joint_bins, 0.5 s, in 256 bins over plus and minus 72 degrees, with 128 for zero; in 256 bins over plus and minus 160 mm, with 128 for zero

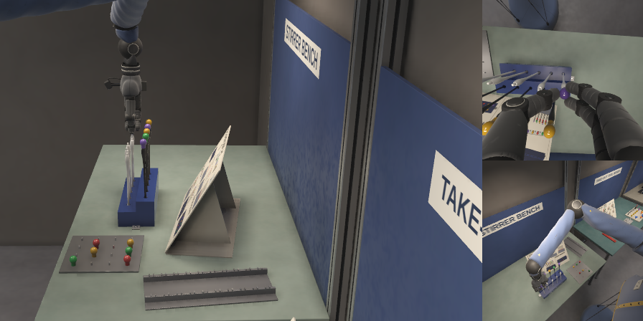R joints 102 3 -113 96 -67 9 110, 690 163 249, 0 0 -100, 29 96 0, 8, tips 0 -16 176, 15 14 178, -15 14 178. Torso joints 911. Base. Camera 268 -1819 866, 36 87 -34, 93 -37 3

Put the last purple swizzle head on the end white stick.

128 127 128 127 128 128 128 0 128 128 128 128 128 128 128 128 128 128 128 128 128
